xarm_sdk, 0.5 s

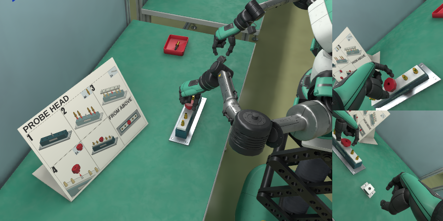R 467 -140 142, 0 0 -100, 94 34 0, 19, tips 15 23 124, 15 71 126, 6 43 74, -10 41 66, -21 39 59. L 501 149 91, 0 0 -100, -100 -7 0, 15, tips -4 -26 125, 34 -68 126, 6 -44 70, -10 -40 62, -22 -41 56. Base. Camera 203 1074 1036, 28 -64 -71, -92 -40 0
right.set_servo_cartesian([467.1, -140.1, 142.4, 179.9, -0.2, 110.1])
right.set_gripper_position(164)
right.move_thumb(15.2, 23.4, 124.4)
right.move_index(15.0, 70.5, 125.5)
right.move_middle(6.1, 43.3, 73.7)
right.move_ring(-9.8, 40.7, 66.1)
right.move_little(-21.3, 39.5, 59.2)
left.set_servo_cartesian([501.5, 148.8, 90.5, -179.8, 0.1, -85.7])
left.set_gripper_position(135)
left.move_thumb(-3.8, -25.6, 124.6)
left.move_index(34.1, -67.6, 125.5)
left.move_middle(6.2, -44.1, 70.5)
left.move_ring(-10.1, -40.5, 62.2)
left.move_little(-21.8, -40.9, 56.1)
base.move(0.0, 0.0, 0.0)

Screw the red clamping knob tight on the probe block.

right.set_servo_cartesian([467.0, -140.2, 142.5, 179.9, -0.2, 110.1])
right.set_gripper_position(162)
right.move_thumb(15.5, 23.1, 124.4)
right.move_index(14.8, 69.7, 125.5)
right.move_middle(6.1, 43.5, 73.9)
right.move_ring(-9.8, 40.7, 66.3)
right.move_little(-21.1, 39.4, 59.3)
left.set_servo_cartesian([501.2, 148.6, 90.6, -179.8, 0.0, -85.8])
left.set_gripper_position(65)
left.move_thumb(17.2, -27.8, 122.9)
left.move_index(15.3, -64.6, 123.7)
left.move_middle(6.2, -44.1, 70.1)
left.move_ring(-10.2, -40.4, 62.3)
left.move_little(-21.1, -40.9, 55.3)
base.move(0.2, 0.0, 0.0)
